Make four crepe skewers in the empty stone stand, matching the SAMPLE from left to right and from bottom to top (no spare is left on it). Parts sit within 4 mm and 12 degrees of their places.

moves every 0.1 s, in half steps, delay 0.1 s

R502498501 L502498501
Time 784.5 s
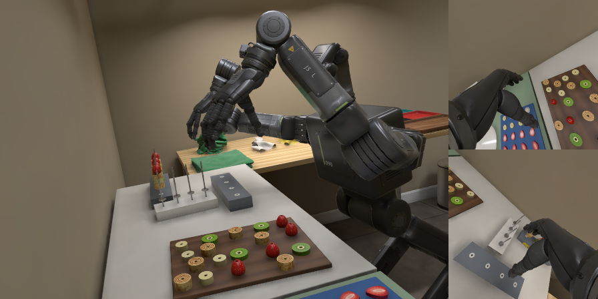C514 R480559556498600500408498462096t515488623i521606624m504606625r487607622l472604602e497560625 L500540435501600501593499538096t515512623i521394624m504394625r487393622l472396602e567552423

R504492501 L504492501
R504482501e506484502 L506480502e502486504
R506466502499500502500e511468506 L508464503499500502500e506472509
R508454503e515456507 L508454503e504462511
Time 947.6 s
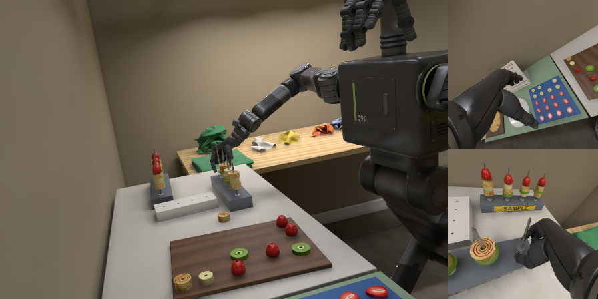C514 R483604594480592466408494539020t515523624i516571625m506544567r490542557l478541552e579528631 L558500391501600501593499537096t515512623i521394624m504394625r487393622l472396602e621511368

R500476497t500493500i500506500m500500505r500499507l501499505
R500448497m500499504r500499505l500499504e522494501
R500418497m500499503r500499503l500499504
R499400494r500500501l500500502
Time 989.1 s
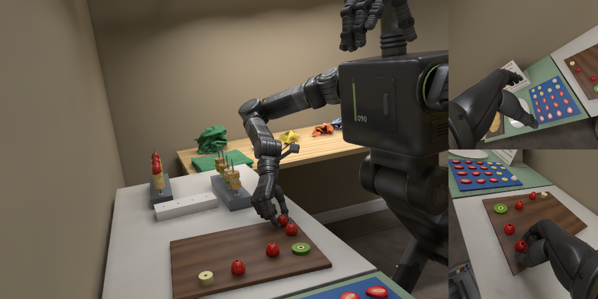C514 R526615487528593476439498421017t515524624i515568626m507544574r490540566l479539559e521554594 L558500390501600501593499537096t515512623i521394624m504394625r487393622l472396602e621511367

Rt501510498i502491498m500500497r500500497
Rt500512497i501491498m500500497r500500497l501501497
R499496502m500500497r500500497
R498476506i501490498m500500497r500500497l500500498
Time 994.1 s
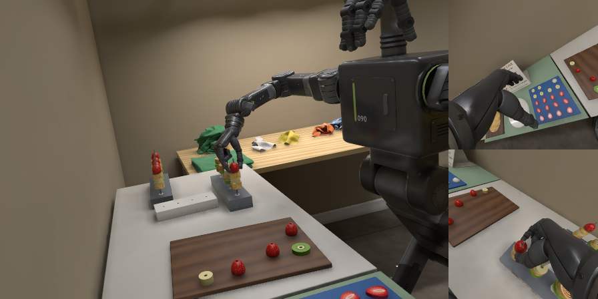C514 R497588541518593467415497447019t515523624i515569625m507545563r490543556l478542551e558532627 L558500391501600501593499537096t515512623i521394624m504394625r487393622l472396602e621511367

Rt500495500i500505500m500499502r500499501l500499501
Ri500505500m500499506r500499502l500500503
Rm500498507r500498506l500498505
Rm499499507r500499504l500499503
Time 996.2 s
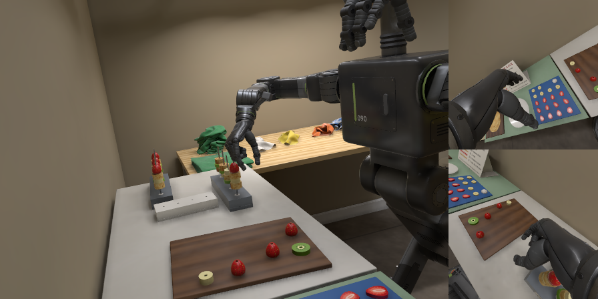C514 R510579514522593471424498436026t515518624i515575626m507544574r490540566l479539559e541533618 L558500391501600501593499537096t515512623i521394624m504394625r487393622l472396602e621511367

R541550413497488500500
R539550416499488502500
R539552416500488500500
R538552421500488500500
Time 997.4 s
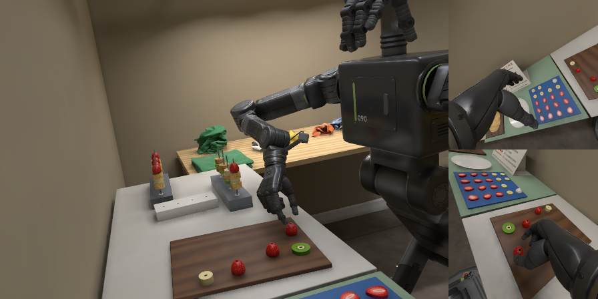C514 R530605473528593476439498421026t515518624i515575626m507544574r490540566l479539559e513552580 L558501390501600501593499537096t515512623i521394624m504394625r487393622l472396602e621511367

hold
hold
hold
R499498504
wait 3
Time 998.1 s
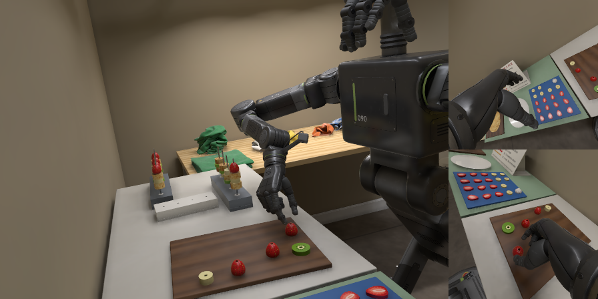C514 R530605473528593476438498421026t515518624i515575626m507544574r490540566l479539559e513552580 L558501390501600501593499537096t515512623i521394624m504394625r487393622l472396602e621511367

R500514503
R500528503
R502536501
R502536501
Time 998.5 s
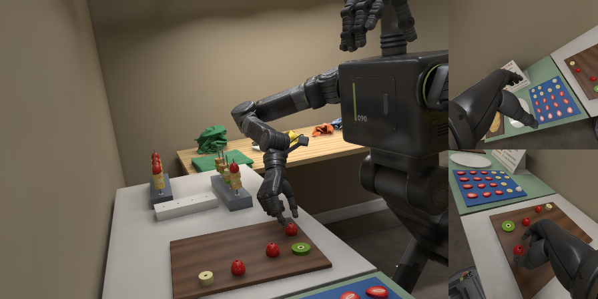C514 R530608473528593476438498421026t515518624i515575626m507544574r490540566l479539559e514554580 L558501390501600501593499537096t515512623i521394624m504394625r487393622l472396602e621511367

R502530501
R500520503t500503500i500497500
R499510502t500509500i500491500
Rt500503500i500496500
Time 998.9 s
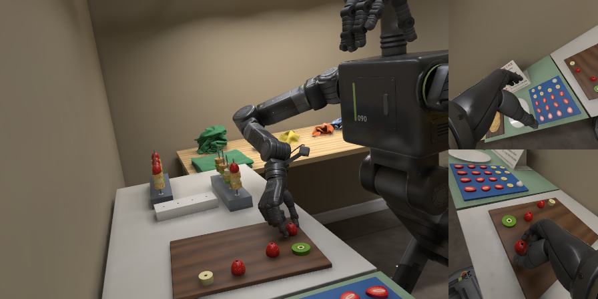C514 R530615473528593476438498421025t515519624i515575626m507544574r490540566l479539559e515558580 L558501390501600501593499537096t515512623i521394624m504394625r487393622l472396602e621511367

R502500501t500506499i500494499m500500499r500500499
Rt500510498i501490498m500500497r500500497l500501498
Rt500512497i501488497l501500497
Rt501511498m500500497r500500497l501501497
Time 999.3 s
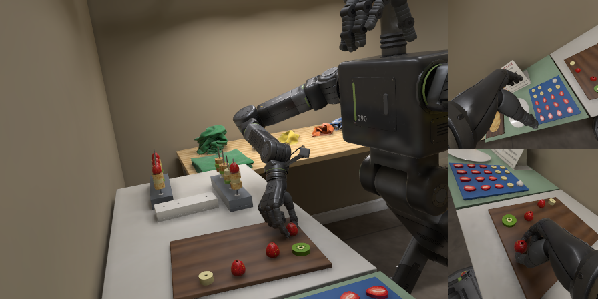C514 R530615473528593476438498421017t515524624i515569625m507544573r490540566l479539559e515558580 L558501390501600501593499537096t515512623i521394624m504394625r487393622l472396602e621511367

Rm500500497r500500497l501501497
Rm500500497r500500497
R499494502m500500497r500500497l500500498
R495476506
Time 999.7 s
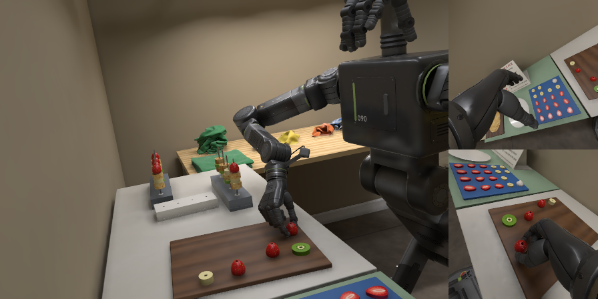C514 R530615473528593476438498421015t515525624i515567625m507544569r490540561l479540555e515558580 L558501390501600501593499537096t515512623i521394624m504394625r487393622l472396602e621511367

R491456516500504500500t501511498m500500497r500501497l500500498
R476438532500510500500
R461428551500514500500m500500497l500501498
R451426564500516500500m500501498r499501499
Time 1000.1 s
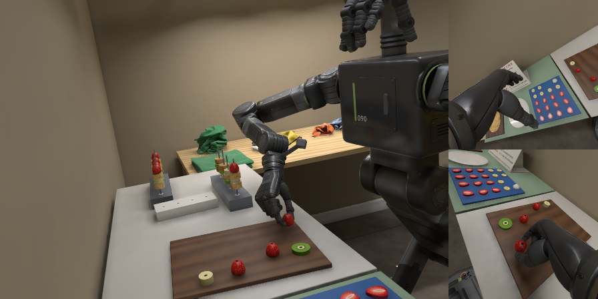C514 R527607476527593475436498423015t515525624i515567625m507544565r490541558l479540552e515553584 L558501390501600501593499537096t515512623i521394624m504394625r487393622l472396602e621511367

R451434571500516500500
R451438574500518500500
R449440577500520500500t502511497m500500499r500501499l500501499
R451442581500520500500
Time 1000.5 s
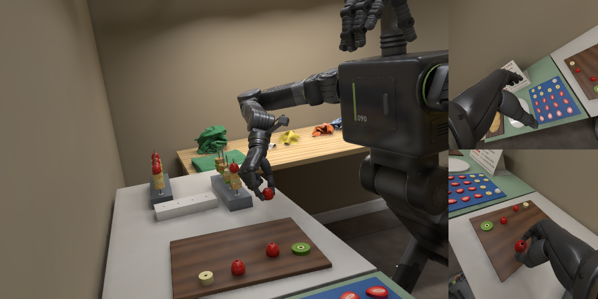C514 R516593490523593471426498432016t515525624i515567625m507545563r490542557l478541551e522542599 L558500391501600501593499537096t515512623i521394624m504394625r487393622l472396602e621511367

R454446583500520500500
R454450586500520500500
R455456589501520498500
R457460593501520498500
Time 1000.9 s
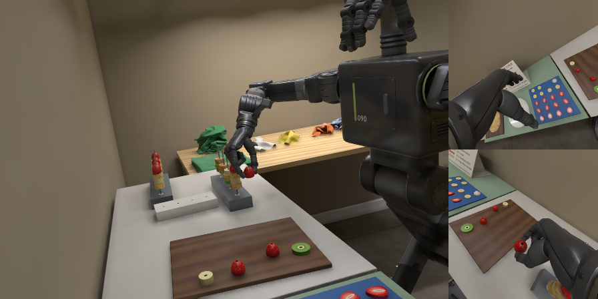C514 R506581508519593468417497444015t516526624i515567625m507545562r490542556l478542550e535536613 L558500391501600501593499537096t515512623i521394624m504394625r487393622l472396602e621511367

R463464595500522500500
R467470598500522500500
R471476601500522500500
R474486603500522500500
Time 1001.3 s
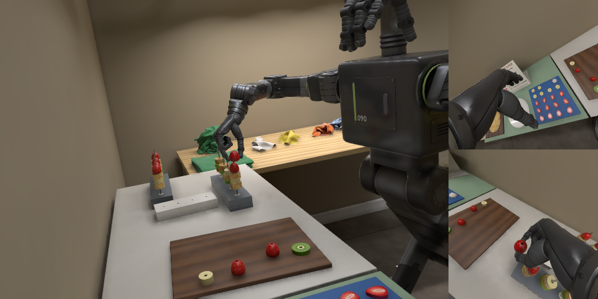C514 R498574528514593465409498458015t516526624i515567625m507545562r490542556l478542550e550532623 L558500391501600501593499537096t515512623i521394624m504394625r487393622l472396602e621511367

R476494600500522500500e569498528
R482504589500520500500e559504518
R486510575501516498500
R491512554503512500500t500511498r500501500
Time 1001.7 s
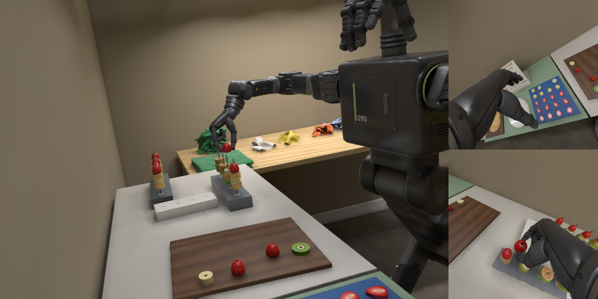C514 R493572549508593463404497473015t516526624i515567625m507545562r490542556l478542550e565532629 L558500391501600501593499537096t515512623i521394624m504394625r487393622l472396602e621511367

R494510534
R496504515500504500500
hold
hold
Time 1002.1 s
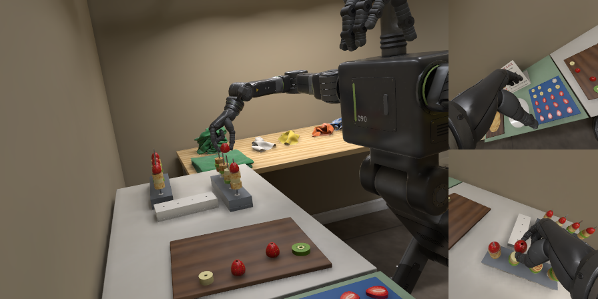C514 R491574557506593463402498479015t515526624i515567625m507545562r490543556l478542550e571531630 L558500391501600501593499537096t515512623i521394624m504394625r487393622l472396602e621511368

hold
hold
R500500497
R501500496
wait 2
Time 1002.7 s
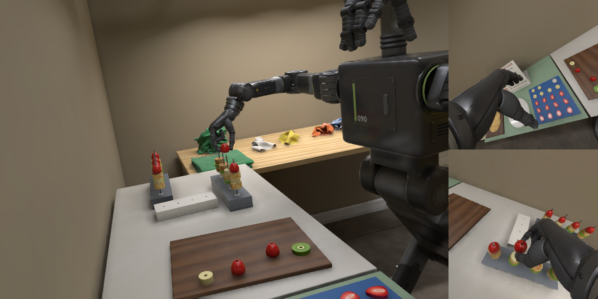C514 R491574557506593463402498480015t515526624i515567625m507545562r490543556l478542550e571531630 L558500391501600501593499537096t515512623i521394624m504394625r487393622l472396602e621511368

hold
R498502499
R498506496
R500508497
R498508499
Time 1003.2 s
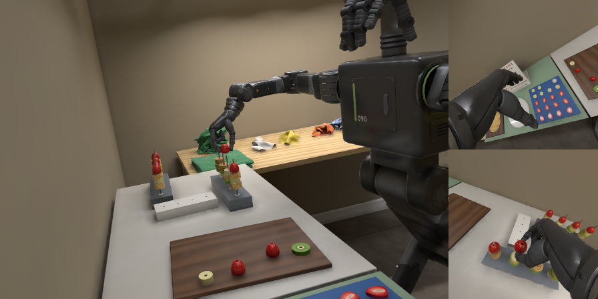C514 R491575557506593463402498480015t515526624i515567625m507545562r490543556l478542550e570531630 L558500391501600501593499537096t515512623i521394624m504394625r487393622l472396602e621511368

R500510500
R500510500
hold
hold
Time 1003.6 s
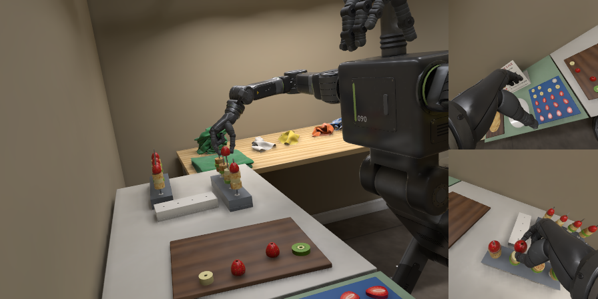C514 R491577557506593463402498480015t515526624i515567625m507545562r490543556l478542550e570531630 L558500391501600501593499537096t515512623i521394624m504394625r487393622l472396602e621511368

R500500497
hold
hold
R500510500
R502526504
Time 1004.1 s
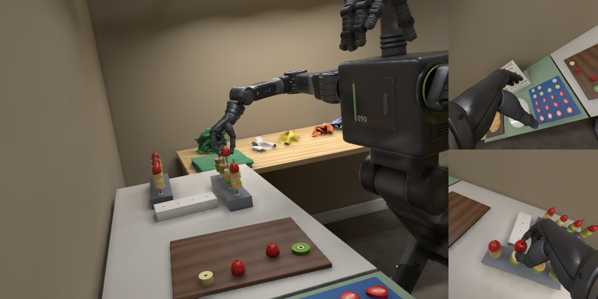C514 R491578557506593463402498480015t515526624i515567625m507545562r490543556l478542550e570531630 L558500391501600501593499537096t515512623i521394624m504394625r487393622l472396602e621511368

R504542508
R507552508
R506544505
R502528501t500509498i501492498
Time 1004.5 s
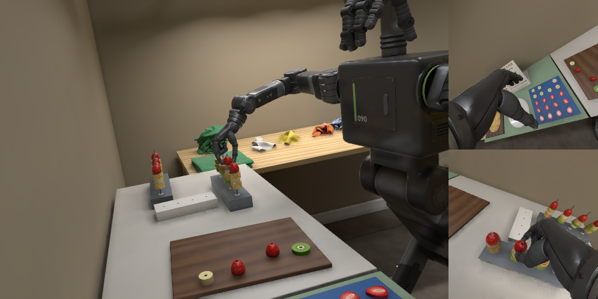C514 R493588558506593463402498479015t515526624i515567625m507545562r490543556l478542550e571530630 L558500391501600501593499537096t515512623i521394624m504394625r487393622l472396602e621511368

R497512500t500503499i500497499
R498506499t500499500i500501500
Rt500499500i500501500
Rt500498500i500502500
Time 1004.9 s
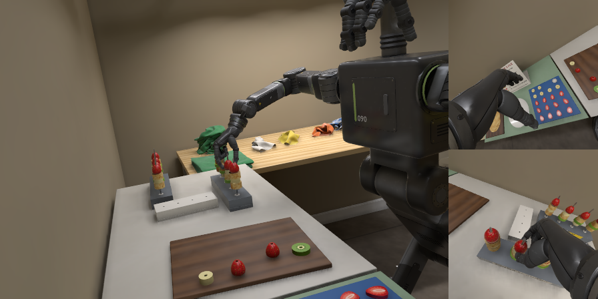C514 R493590559506593463402498480017t515525624i515568625m507545562r490543556l478542550e571530630 L558500391501600501593499537096t515512623i521394624m504394625r487393622l472396602e621511368

Rt500498500i500502500
Rt500495500i500505500m500500501r500499501l500500501
Rt500495500m500499505r500498503l500498503
Rm500499506r500499503l501497504
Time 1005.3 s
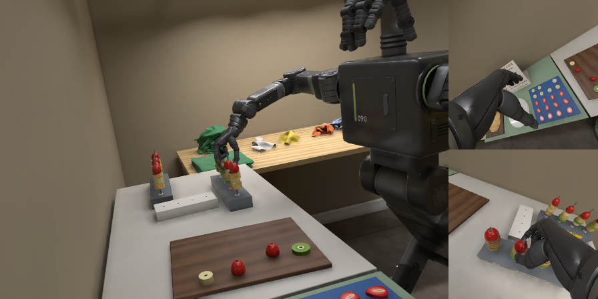C514 R493590558506593463402498480023t515521624i515573625m507545563r490542557l478542551e571530630 L558500391501600501593499537096t515512623i521394624m504394625r487393622l472396602e621511368

Rm500500506r500499506l500499504
Rm499500506r500499505l501500503
Rm499500505r500500504
Rr500500502l500500502
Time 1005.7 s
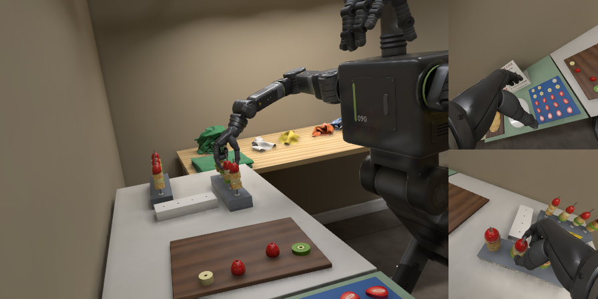C514 R493590558506593463402498480026t514518624i515575625m506544572r490541563l479540556e571530630 L558500391501600501593499537096t515512623i521394624m504394625r487393622l472396602e621511368

Ri500501500m500500502r500500502l500500502
hold
R500496500l500500502
R500478500
R500454497r500499501
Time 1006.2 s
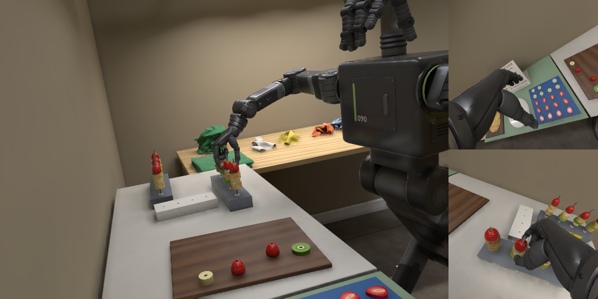C514 R493590559506593463402498480026t514518624i515576625m506543574r490541565l478540559e571530630 L558500391501600501593499537096t515512623i521394624m504394625r487393622l472396602e621511368

R501432486500498500500l501499501e500510500
R503420470500494500500
R509434439500490500500
R515464411501488498500
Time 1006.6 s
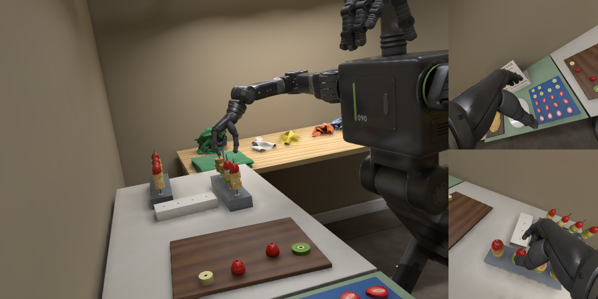C514 R493575554506593463403497477026t514518624i515576625m506544574r490540566l479539560e571531630 L558500391501600501593499537096t515512623i521394624m504394625r487393622l472396602e621511367

R519488396501486498500
R519504393500486500500
R519514393500486500500
R519520396500486500500
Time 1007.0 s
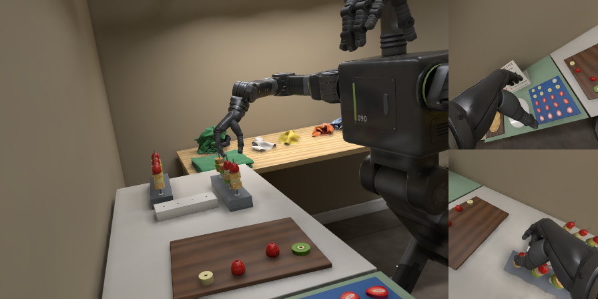C514 R498574533510593464406498467026t514518624i515576625m506544574r490540566l479539560e557532626 L558500391501600501593499537096t515512623i521394624m504394625r487393622l472396602e621511367

R521524397500486500500
R519528399497486500500
R519530399497486500500e419514438
R520532402500488500500e419510428
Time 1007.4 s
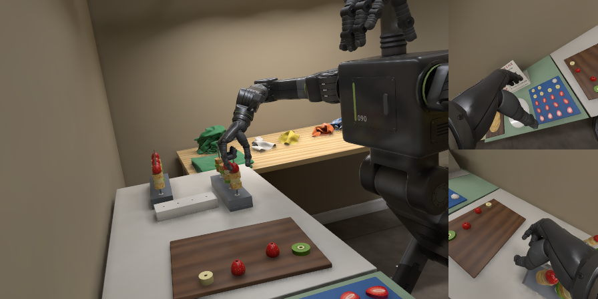C514 R502579511514593465410498457026t514518624i515576625m506544574r490540566l479539560e538535616 L558500391501600501593499537096t515512623i521394624m504394625r487393622l472396602e621511367

R520534402500488500500
R520536402500486500500
R520538405500486500500
R520538405499486502500
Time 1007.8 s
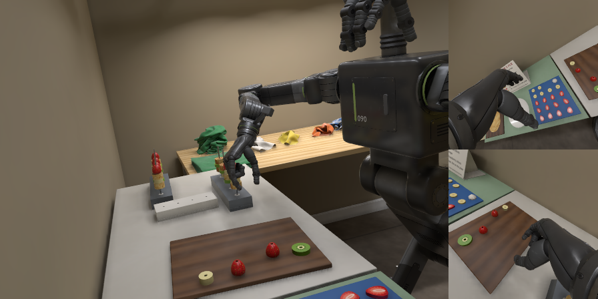C514 R506587489518593467414499448026t514518624i515576625m506544574r490540566l479539560e522538599 L558500391501600501593499537096t515512623i521394624m504394625r487393622l472396602e621511367

R519538406499488502500
R519540406499488502500
R519540406499488502500
R516540409500488500500
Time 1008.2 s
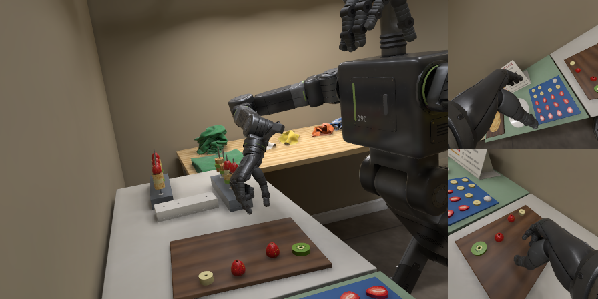C514 R511596469521593469420498440026t514518624i515576625m506544574r490540566l479539560e511546579 L557501390501600501593499537096t515512623i521394624m504394625r487393622l472396602e621511368

R515536421500488500500
R514530435499490502500e491516433
R510522454499494502500
R505514471
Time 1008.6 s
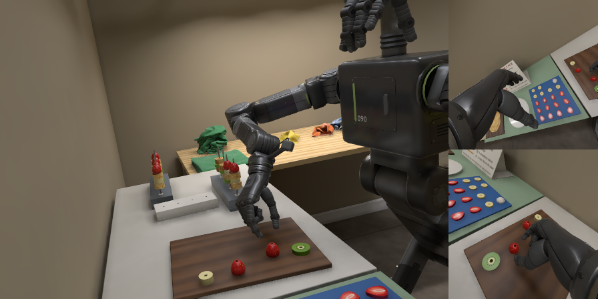C514 R514604452523593471425498434026t514518624i515576625m506544574r490540566l479539560e508551561 L557501390501600501593499537096t515512623i521394624m504394625r487393622l472396602e621511367

R503506487i500499500
R502500497
R500496503498498499500
hold
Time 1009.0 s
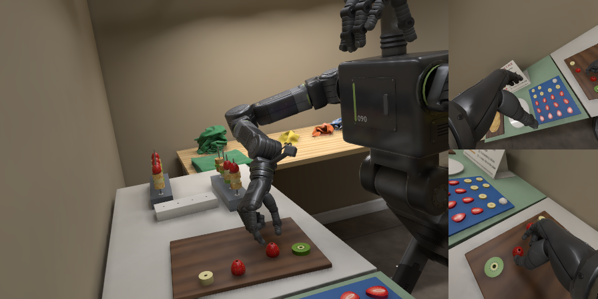C514 R514605449523593471425498433026t514518624i515576625m506544574r490540566l479539560e508552557 L557501390501600501593499537096t515512623i521394624m504394625r487393622l472396602e621511368

R500498503
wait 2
R502498504
R502496507
hold
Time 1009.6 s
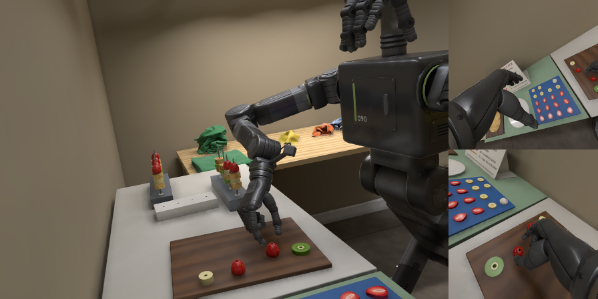C514 R514605449524593471426498433026t514518624i515575625m506544574r490540566l479539560e508552557 L558501390501600501593499537096t515512623i521394624m504394625r487393622l472396602e621511368

hold
hold
R500514503
R500528503
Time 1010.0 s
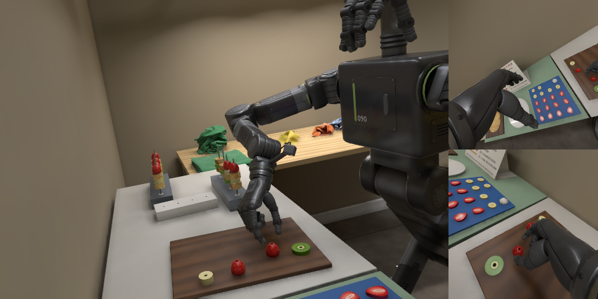C514 R514605450524593471426498433026t514518624i515575625m506544574r490540566l479539560e508552558 L557501390501600501593499537096t515512623i521394624m504394625r487393622l472396602e621511367

R500536503
R500534503
R502526501
R502518501t500503500i500498500
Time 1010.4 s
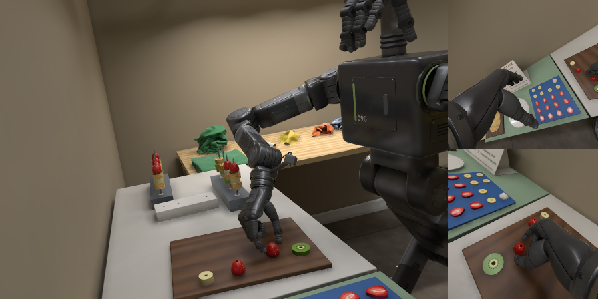C514 R514612450524593471426498433026t514518624i515575625m506544574r490540566l479539560e509556557 L557501390501600501593499537096t515512623i521394624m504394625r487393622l472396602e621511367

R500510503t500508500i500492500
Rt500511500i500489500
Rt501502500i501498500
Rt501506499i501495499m500500498r500501498l500501498
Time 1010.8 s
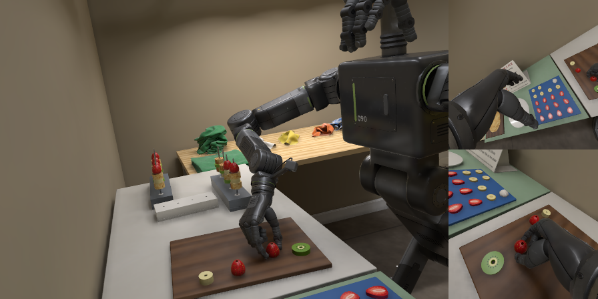C514 R514615450524593471426498433019t515523624i515571625m506544574r490540566l479539560e509558557 L558501390501600501593499537096t515512623i521394624m504394625r487393622l472396602e621511367

Rt501510497i501490497m500500497r500500497l501500497
Rm500500497r500500497l501500497
R502498501t500511498i501489498m500500497r500500497l501500497
Rm500500497r500500497
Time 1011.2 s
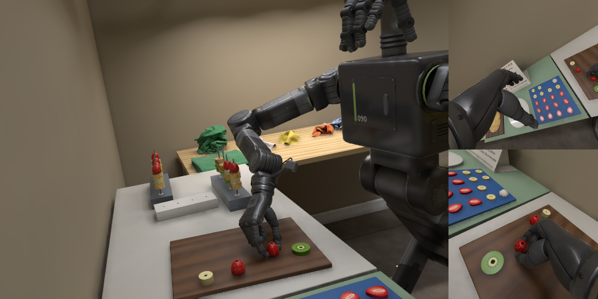C514 R514615450524593471426498433015t515526624i515568625m506544571r490540564l479539557e509558557 L557501390501600501593499537096t515512623i521394624m504394625r487393622l472396602e621511367

R500494503m500500497r500500497l500500498
R498476506499502502500m500500497r500500497l500500498
R493454515499504502500
R479436537500510500500m500500497r500501497l500501498
